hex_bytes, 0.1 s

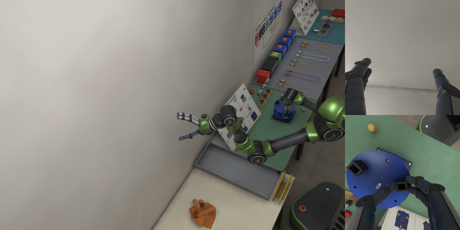R 496 1669 1467, 1 100 3, -10 3 -99, 17, tips 0 -19 145, 12 15 146, -12 15 146. L -177 1083 926, -99 -12 4, -13 98 -13, 126, tips 0 75 145, 12 -74 147, -12 -74 146. Base. Camera 2592, -15 72 68, 98 20 0

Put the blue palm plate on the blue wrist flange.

7FB804823800800800FCA800800800800800800800800800800800800800800800000800800800800800800800800800800800800
